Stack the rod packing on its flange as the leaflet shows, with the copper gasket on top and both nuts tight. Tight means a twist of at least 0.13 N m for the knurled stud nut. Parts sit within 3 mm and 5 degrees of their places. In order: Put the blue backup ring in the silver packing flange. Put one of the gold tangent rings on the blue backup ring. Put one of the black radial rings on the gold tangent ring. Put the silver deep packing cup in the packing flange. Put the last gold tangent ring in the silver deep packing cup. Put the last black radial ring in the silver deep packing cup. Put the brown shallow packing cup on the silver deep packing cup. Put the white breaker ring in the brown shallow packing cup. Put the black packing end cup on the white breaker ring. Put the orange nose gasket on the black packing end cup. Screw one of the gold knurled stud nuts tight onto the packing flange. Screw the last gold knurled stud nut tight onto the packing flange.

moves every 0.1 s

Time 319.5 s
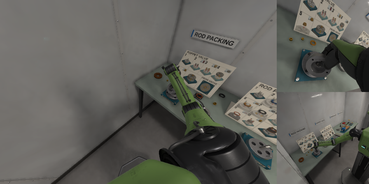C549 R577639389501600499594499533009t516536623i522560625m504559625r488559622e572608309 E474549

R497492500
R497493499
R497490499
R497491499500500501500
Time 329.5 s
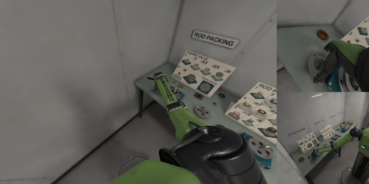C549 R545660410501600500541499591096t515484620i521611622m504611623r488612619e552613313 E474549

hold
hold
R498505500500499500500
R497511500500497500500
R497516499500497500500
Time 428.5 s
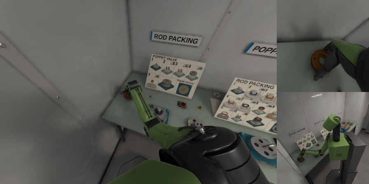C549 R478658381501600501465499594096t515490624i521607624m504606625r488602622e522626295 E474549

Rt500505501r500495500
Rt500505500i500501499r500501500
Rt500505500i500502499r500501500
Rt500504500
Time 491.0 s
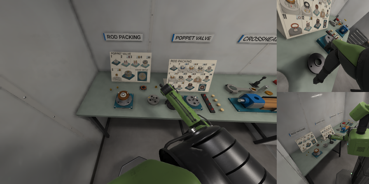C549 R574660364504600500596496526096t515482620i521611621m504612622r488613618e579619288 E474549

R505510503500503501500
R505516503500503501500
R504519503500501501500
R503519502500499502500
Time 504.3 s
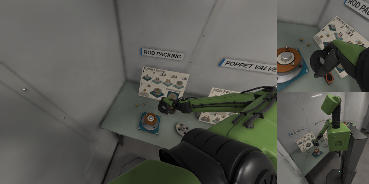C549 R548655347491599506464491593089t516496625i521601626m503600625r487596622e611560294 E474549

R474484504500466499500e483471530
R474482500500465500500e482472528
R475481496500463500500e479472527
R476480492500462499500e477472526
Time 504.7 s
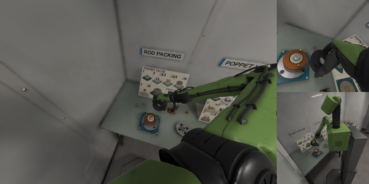C549 R539649347490600502428492569089t516496625i521601626m503600625r487596622e604548305 E474549

R477479488500461499500e474472525
R478479483500460499500e472472524
R481479481501460499500e469473523
R483480479501461499500e467474521
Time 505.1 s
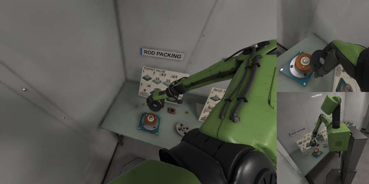C549 R530641339493600497401493513089t516497625i521601626m503600625r487596622e593537315 E474549

R486482480500464499500e467477519
R488484482500468500500e469480516
R491486485500474500500
R493488487500479500500
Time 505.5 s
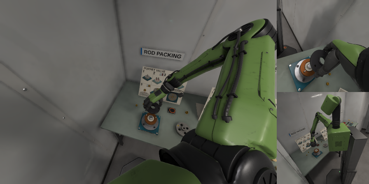C549 R526634332495600495406494467089t516497625i521601626m503600625r487596622e580528322 E474549

R495490489500484500500
R496493493500489500500
R497495496500493500500
hold
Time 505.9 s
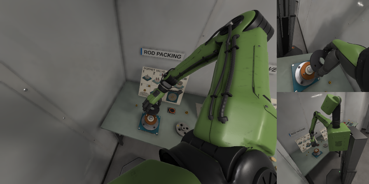C549 R524632329496600495413494452089t516497625i521601626m503600625r487596622e574524324 E474549

hold
hold
R499500500e500502499
R499505500e500507499
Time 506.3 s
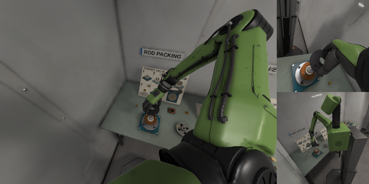C549 R524632329496600494413494450089t516497625i521601626m503600625r487596622e574524324 E474549

R499512500e500514499
R499519500e500519500
R499526500e499524501
R499525500e499524500
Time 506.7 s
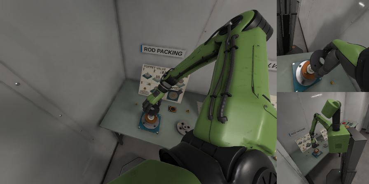C549 R525633329497600495413494451089t516497625i521601626m503600625r487596622e574525324 E474549

R498523500e500523500
R498523500e500523500
R498523500e500523500
R498523500e500523500
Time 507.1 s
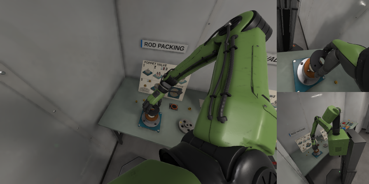C549 R525633328497600495413495451089t516497625i521601626m503600625r487596622e574526324 E474549

R498521501e500522500
R498516500e500520499
R498508500e500512499
R499501500e500505500
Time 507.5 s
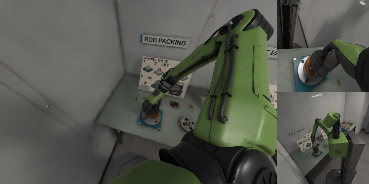C549 R524632329496600494413494450089t516497625i521601626m503600625r487596622e574524324 E474549

Re500501500
hold
hold
hold
R501499499499499500500
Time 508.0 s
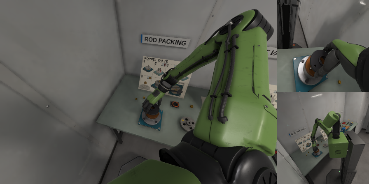C549 R524632329496600494413494450089t516497625i521601626m503600625r487596622e574524324 E474549

R502499498498499500500
R501499498498499500500
hold
hold
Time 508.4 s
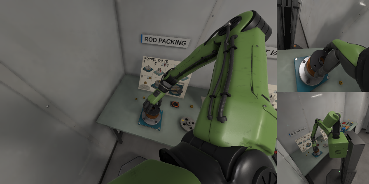C549 R525632328496600492414493450089t516497625i521601626m503600625r487596622e574525324 E474549

hold
R500498499500500501500
R500499499500500502500
hold
R500498500
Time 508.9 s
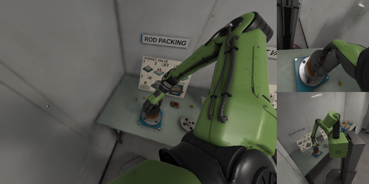C549 R525632328495600492414491450089t516497625i521601626m503600625r487596622e575525324 E474549

hold
hold
hold
R499499499
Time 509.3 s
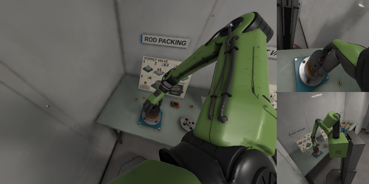C549 R525632328495600492414491450089t516497625i521601626m503600625r487596622e575525324 E474549

hold
R499500500e500503499
R499501500e500504500
R499502500e500505500
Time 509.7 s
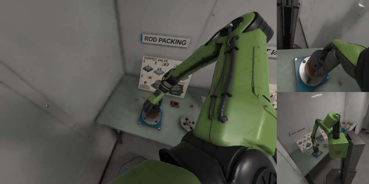C549 R525632328495600492414491450089t516497625i521600626m503600625r487596622e575525324 E474549

R499502500e500504500
R499503499e500505500
R499503499e500505500
R499503499e500505500
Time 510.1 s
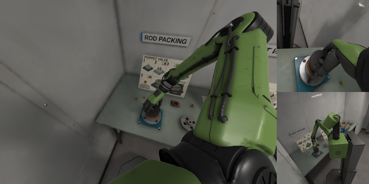C549 R525632328495600492414491450089t516496625i521600626m503600625r487595622e575525324 E474549

R499503499e500505499
R499503499e500505499
R499503499e500505500
R499503499e500505500
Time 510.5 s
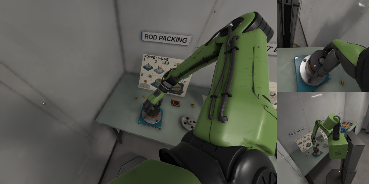C549 R525632328495600492414491450089t516496625i521600626m503600625r487595622e575525324 E474549

R499503499e500505500
R499503499e500505500
R499502500e500505500
R500502500e500505500
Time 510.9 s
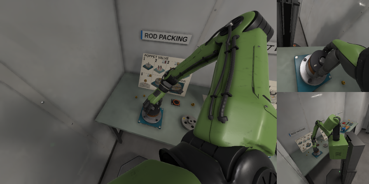C549 R525632328495600492414492450089t516496625i521600626m503600625r487595622e575525324 E474549

R499498500500500500500
hold
hold
hold
Rm500487500
